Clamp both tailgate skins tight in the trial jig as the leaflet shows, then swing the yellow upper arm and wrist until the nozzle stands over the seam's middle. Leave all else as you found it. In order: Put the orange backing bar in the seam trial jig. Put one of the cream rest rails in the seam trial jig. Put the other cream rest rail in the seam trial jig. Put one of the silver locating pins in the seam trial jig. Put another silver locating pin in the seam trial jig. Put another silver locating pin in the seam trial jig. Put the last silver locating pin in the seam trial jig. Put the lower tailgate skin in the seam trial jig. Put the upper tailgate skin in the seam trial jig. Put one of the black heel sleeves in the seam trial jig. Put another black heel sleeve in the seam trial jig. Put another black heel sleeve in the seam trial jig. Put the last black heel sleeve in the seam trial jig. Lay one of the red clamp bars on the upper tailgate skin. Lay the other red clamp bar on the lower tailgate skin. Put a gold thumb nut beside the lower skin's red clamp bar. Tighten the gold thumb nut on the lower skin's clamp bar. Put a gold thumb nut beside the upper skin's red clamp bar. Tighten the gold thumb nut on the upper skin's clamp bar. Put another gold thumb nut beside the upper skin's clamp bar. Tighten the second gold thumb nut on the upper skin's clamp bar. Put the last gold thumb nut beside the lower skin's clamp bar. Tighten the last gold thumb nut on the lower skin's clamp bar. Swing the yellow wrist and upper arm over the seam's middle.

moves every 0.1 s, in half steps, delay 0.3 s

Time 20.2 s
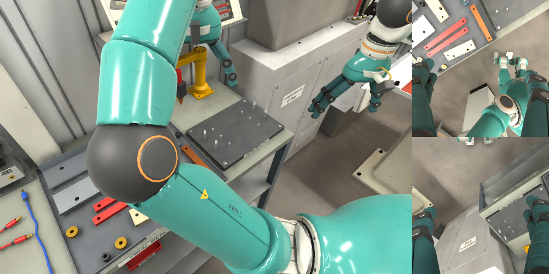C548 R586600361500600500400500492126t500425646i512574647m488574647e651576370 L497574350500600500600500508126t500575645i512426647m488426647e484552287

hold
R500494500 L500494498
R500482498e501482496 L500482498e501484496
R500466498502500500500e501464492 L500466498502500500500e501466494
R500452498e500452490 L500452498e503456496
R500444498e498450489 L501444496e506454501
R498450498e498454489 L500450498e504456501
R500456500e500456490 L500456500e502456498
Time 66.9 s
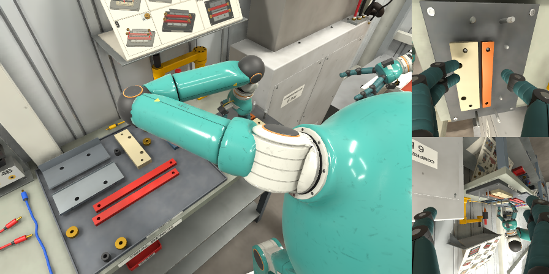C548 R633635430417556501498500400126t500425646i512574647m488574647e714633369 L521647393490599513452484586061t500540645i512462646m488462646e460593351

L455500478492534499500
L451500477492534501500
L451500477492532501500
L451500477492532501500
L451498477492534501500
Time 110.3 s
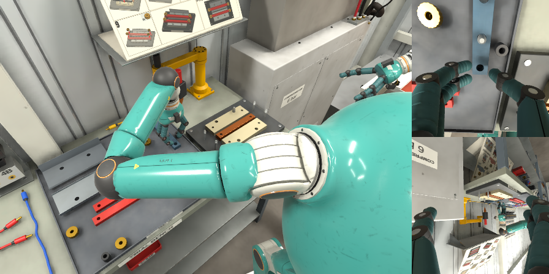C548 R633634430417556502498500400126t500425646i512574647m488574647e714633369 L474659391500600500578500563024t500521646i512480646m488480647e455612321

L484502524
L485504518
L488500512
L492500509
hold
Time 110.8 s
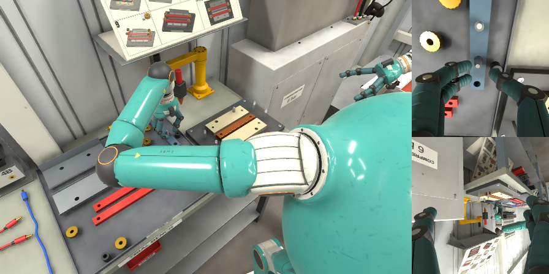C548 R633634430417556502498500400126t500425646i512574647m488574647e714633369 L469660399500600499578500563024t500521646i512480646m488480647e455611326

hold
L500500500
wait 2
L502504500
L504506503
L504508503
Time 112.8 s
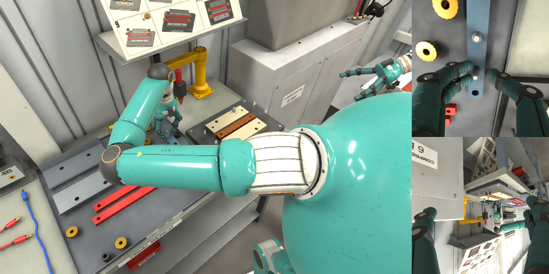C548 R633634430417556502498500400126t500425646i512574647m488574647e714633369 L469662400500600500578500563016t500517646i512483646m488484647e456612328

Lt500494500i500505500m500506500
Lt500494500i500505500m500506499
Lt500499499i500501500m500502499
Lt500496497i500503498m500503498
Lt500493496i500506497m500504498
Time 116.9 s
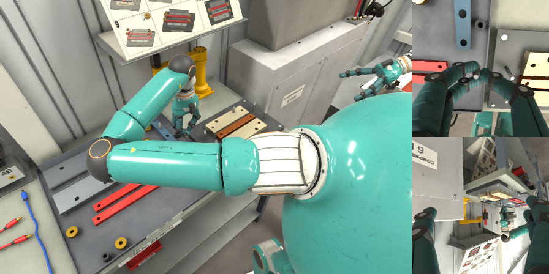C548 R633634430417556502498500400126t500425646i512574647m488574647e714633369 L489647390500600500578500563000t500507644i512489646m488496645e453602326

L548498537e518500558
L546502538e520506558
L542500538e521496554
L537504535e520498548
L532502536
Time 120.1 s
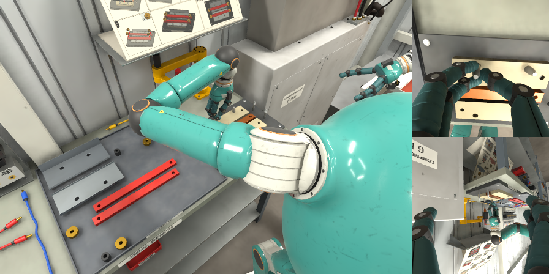C548 R633634430417556502498500400126t500425646i512574647m488574647e714633369 L514654414493600505578502563000t500507644i512489646m488496645e466606358

L500506500
L500508498
L500508498
L500508500
L500506500
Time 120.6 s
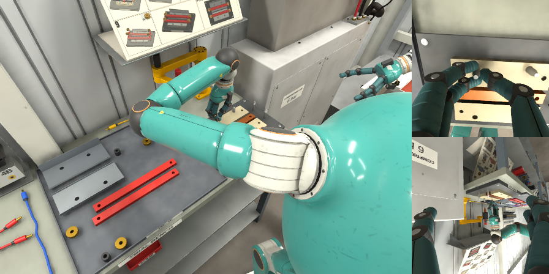C548 R633634430417556502498500400126t500425646i512574647m488574647e714633369 L514656414493600505578502563000t500507644i512489646m488496645e466607358

L500506500
L500506500
hold
L500502498
hold
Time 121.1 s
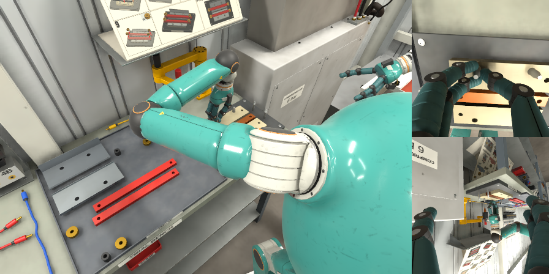C548 R633634430417556502498500400126t500425646i512574647m488574647e714633369 L514658414493600505578502563000t500507644i512489646m488496645e466608357

hold
hold
Lt500500499i500501499m500497500
Lt500508501i500496500m500490501
Lt500512501i500492500m500486501
Lt500512501i500492500m500485501
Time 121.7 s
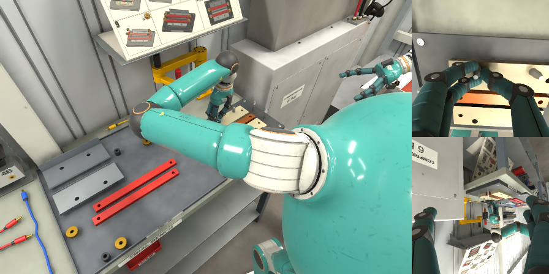C548 R633634430417556502498500400126t500425646i512574647m488574647e714633369 L514658414493600505578502563000t500508644i512489646m488496645e466608357

Li500493500m500487501
Li500497500m500495501
hold
Lm500501500
hold
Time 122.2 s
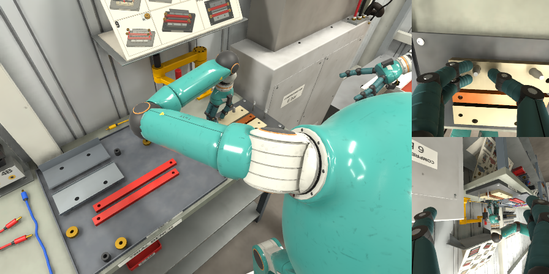C548 R633634430417556502498500400126t500425646i512574647m488574647e714633369 L514658413493600505578502563024t500520645i512480646m488479646e466608357

Lm500501500
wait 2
L500498502
L498496502498500498500
L498492500
L496488499497500495500
L498482500497502493500
L498480500497500493500
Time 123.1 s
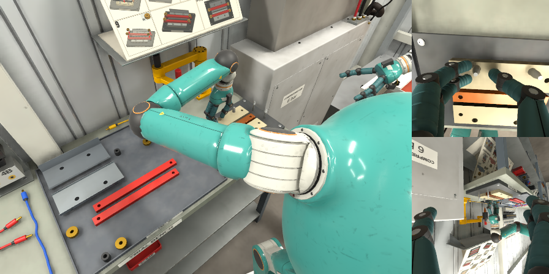C548 R633634430417556502498500400126t500425646i512574647m488574647e714633369 L513657414494600504578502563023t500521645i512480646m488480647e466608357

L496482497497500495500
L495482493495500495500
L490486486
L485488481
L482490473
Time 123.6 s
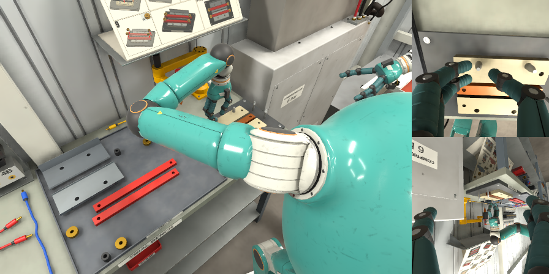C548 R633634430417556502498500400126t500425646i512574647m488574647e714633369 L512652412500600500578500563023t500521645i512480646m488480647e465605356

L479492468
L475496467
L475498467
L473498469
L470496473
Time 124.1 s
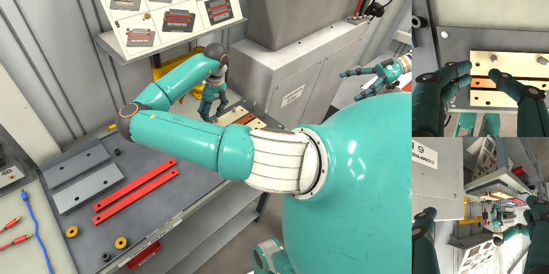C548 R633634430417556502498500400126t500425646i512574647m488574647e714633369 L508650405500600500578500563023t500521645i512480646m488480647e460602349

L469498470
L467500470
L464500471
L464500473
L461504477
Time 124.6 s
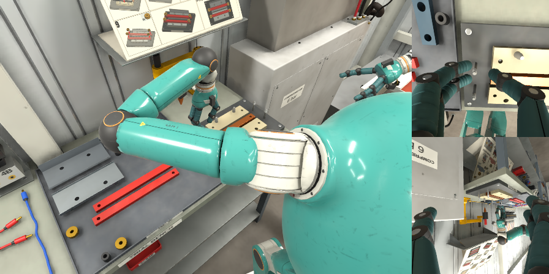C548 R633634430417556502498500400126t500425646i512574647m488574647e714633369 L499649397500600500578500563023t500521645i512480646m488480647e455598337

L459508481
L454512482
L452512482
L458514485
L463514492
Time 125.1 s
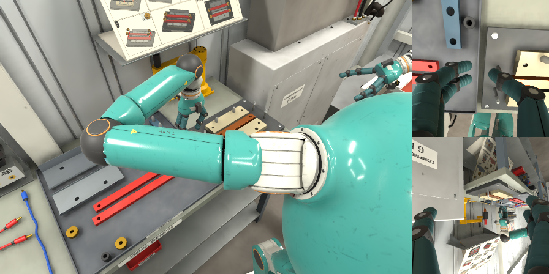C548 R633634430417556502498500400126t500425646i512574647m488574647e714633369 L487651390500600500578500563023t500521645i512480646m488480647e452593325

L468516498
L473518505
L478520508
L482520511
L484518509
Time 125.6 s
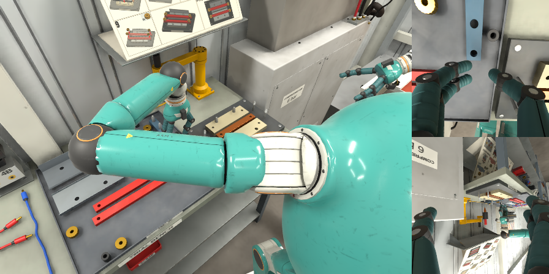C548 R633634430417556502498500400126t500425646i512574647m488574647e714633369 L478655389500600500578500563023t500521645i512480646m488480647e452590320

L488514508
L491510505
L496506501
hold
hold
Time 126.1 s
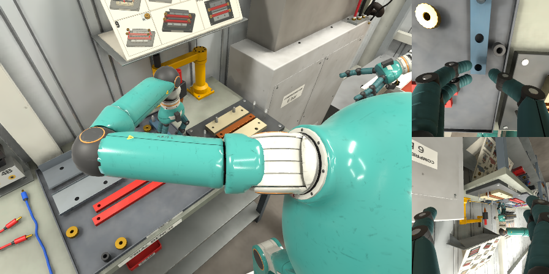C548 R633634430417556502498500400126t500425646i512574647m488574647e714633369 L475659391500600500578500563023t500521645i512480646m488480647e452593320

L500500502
Le500518500
Le503538496
Le505550497
L500498500500500500500e507552497
Le508560499
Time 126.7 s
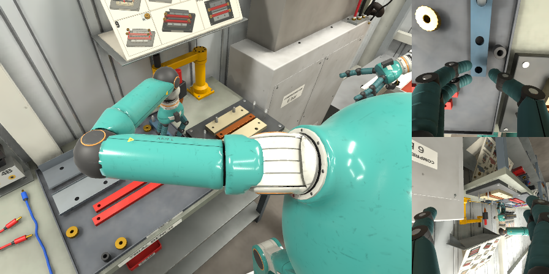C548 R633634430417556501498500400126t500425646i512574647m488574647e714633369 L475660391500600500578500562023t500521645i512480646m488480647e452597320

Le512560502
Le515564505
Le519564505
L500502500e515544505
Le508518503
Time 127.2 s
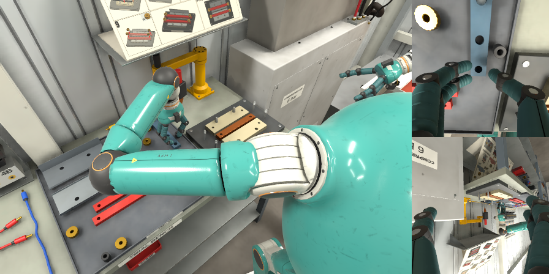C548 R633634430417556502498500400126t500425646i512574647m488574647e714633369 L475659391500600500578500563023t500521645i512480646m488480647e455613320

hold
L500500500
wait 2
L499500504
L496500510e495488505
L491502517e492476509
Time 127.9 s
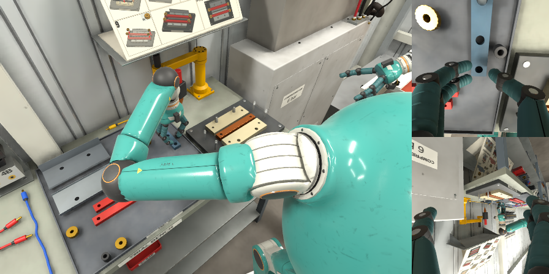C548 R633634430417556502498500400126t500425646i512574647m488574647e714633369 L475660391500600500578500563023t500521645i512480646m488480647e457619321

L484502522e494472513
L479500527e495472517
L476500532e498482524
L476498534
L476498534
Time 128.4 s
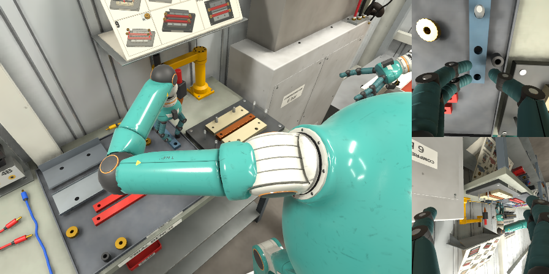C548 R633634430417556502498500400126t500425646i512574647m488574647e714633369 L471660396500600500578500562023t500521645i512480646m488480647e455613324

L472498534
L470500535
L474502530
L479504527
L484502520
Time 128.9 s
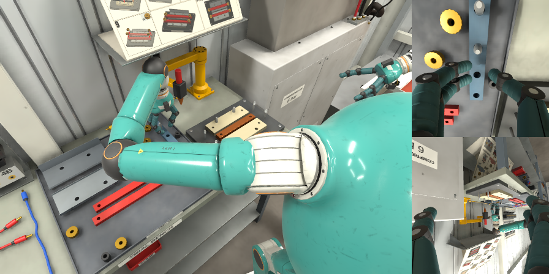C548 R633634430417556502498500400126t500425646i512574647m488574647e714633369 L464659405500600500578500562023t500521645i512480646m488480647e457612332

L492502513
L495502507
hold
hold
L499502496
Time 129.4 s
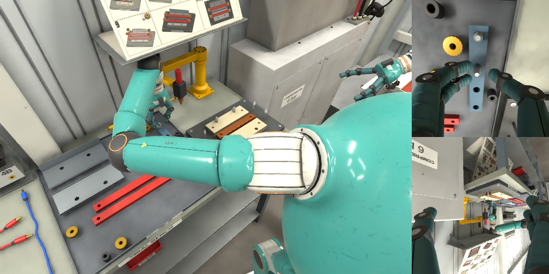C548 R633634430417556502498500400126t500425646i512574647m488574647e714633369 L460660410500600500578500562023t500521645i512480646m488480647e458613336

L499504494
L498504498
L500506500
L500508500
L500506500
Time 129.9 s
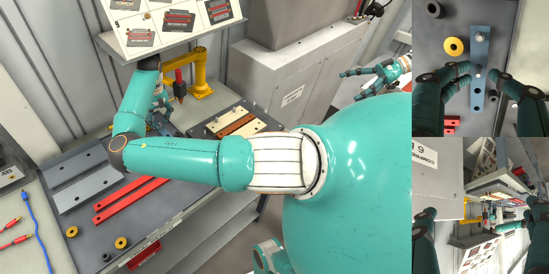C548 R633634430417556502498500400126t500425646i512574647m488574647e714633369 L460661409500600500578500563023t500521645i512480646m488480647e458613336

hold
hold
L502500500
hold
L502502500
hold
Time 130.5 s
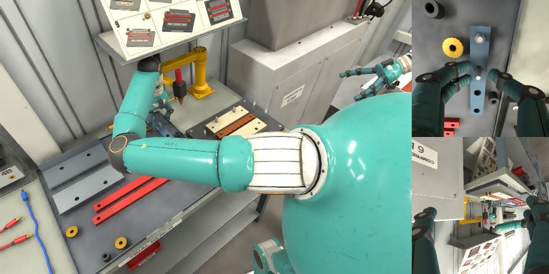C548 R633634430417556502498500400126t500425646i512574647m488574647e714633369 L460662410500600500578500563023t500521645i512480646m488480647e458613336

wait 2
Lt500496500i500505500m500505500
hold
Lt500496500m500505500
Lt500496500i500505500m500505500
Lt500496500i500505500m500505500
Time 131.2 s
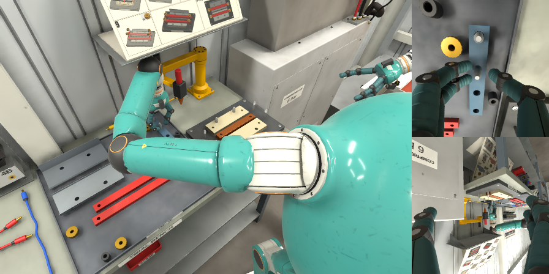C548 R633634430417556502498500400126t500425646i512574647m488574647e714633369 L460662410500600500578500562020t500519645i512482646m488482647e458613336

Lt500496500m500505500
Lt500496500i500505500m500505500
Lt500496500i500505500m500505500
Lt500496500i500505500m500505500
Lt500501500i500502500m500505500
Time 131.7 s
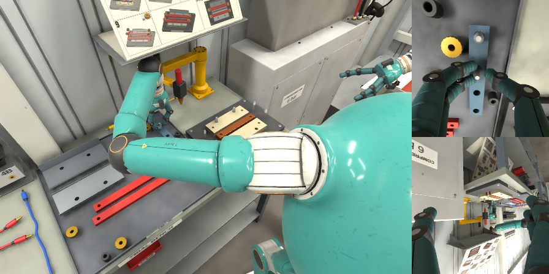C548 R633634430417556502498500400126t500425646i512574647m488574647e714633369 L460662410500600500578500562007t500513645i512488646m488489647e458613336

Lt500498499i500502499m500502499
Lt500494497i500504497m500504497
Lt500492496i500505497
Lt500494497i500503498m500503498
Li500504499m500503499
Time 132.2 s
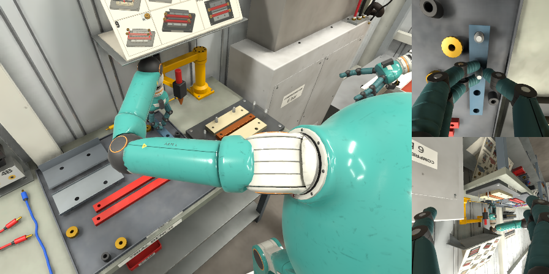C548 R633634430417556502498500400126t500425646i512574647m488574647e714633369 L460662409500600500578500563002t500512645i512492647m488493647e458613336

L500498500t500495499
Lm500504499
L500494500i500505498
L500492500t500495498i500506498
L500490500t500494498
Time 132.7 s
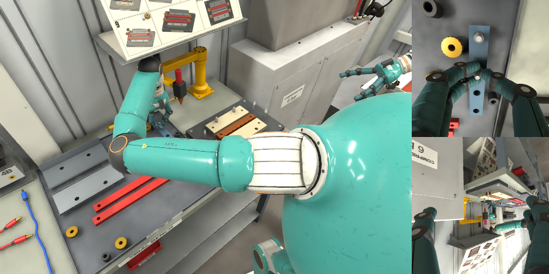C548 R633634430417556502498500400126t500425646i512574647m488574647e714633369 L460662410500600500578500562000t500509645i512491646m488494646e458613336

L498490500m500504498
L498492502t500494497
L500492500t500494497i500507497m500505498
L502492500
L502492500
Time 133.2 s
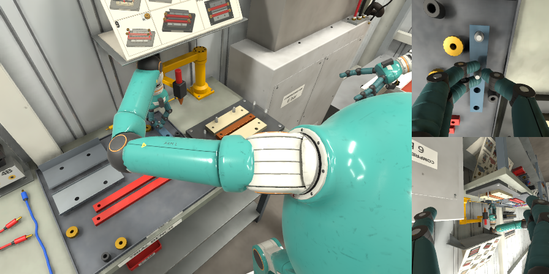C548 R633634430417556502498500400126t500425646i512574647m488574647e714633369 L460660410500600500578500563000t500509645i512491647m488495646e458612336

L502494500t500494497
Lm500505498
Lt500493497
Li500507497
hold
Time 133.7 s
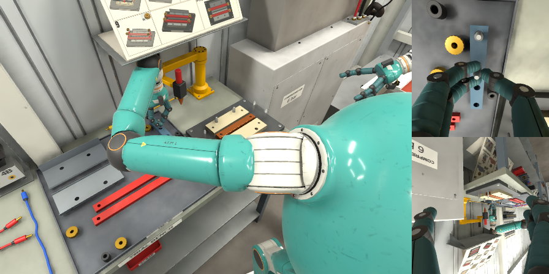C548 R633634430417556502498500400126t500425646i512574647m488574647e714633369 L460658410500600500578500562000t500508644i512492646m488495646e458611336

hold
L502498498
L505498495
L505498493
L506498489
L511498484
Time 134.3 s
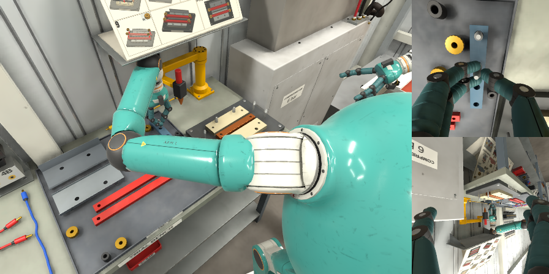C548 R633634430417556502498500400126t500425646i512574647m488574647e714633369 L461658409500600500578500562000t500508644i512492646m488495646e457611336

L516500478
L521498475e490486478
L526498470e488480474
L530498467e491484472
L531500463
